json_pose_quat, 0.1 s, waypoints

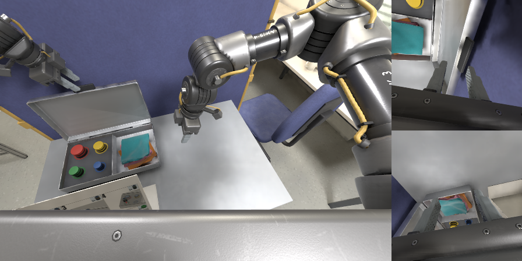R 423 48 222, 3 27 -96, -97 -21 -9, 63. L 560 434 332, 32 -12 -94, 92 28 28, 36. Base. Head 0 56. Camera 121 0 679, 56 0 -83, 0 -100 0
{"right": {"position": [0.423, 0.048, 0.222], "rotation": [0.115, -0.773, 0.619, 0.073], "gripper": 0.063}, "left": {"position": [0.560, 0.434, 0.332], "rotation": [0.166, 0.599, 0.782, 0.051], "gripper": 0.036}, "base": [0.000, 0.000, 0.000], "head": [-0.002, 0.981]}

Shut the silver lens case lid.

{"right": {"rotation": [0.119, -0.773, 0.619, 0.075], "gripper": 0.060}, "left": {"position": [0.578, 0.439, 0.329], "rotation": [0.170, 0.596, 0.782, 0.056]}, "base": [0.000, 0.000, 0.001], "head": [-0.006, 0.980]}
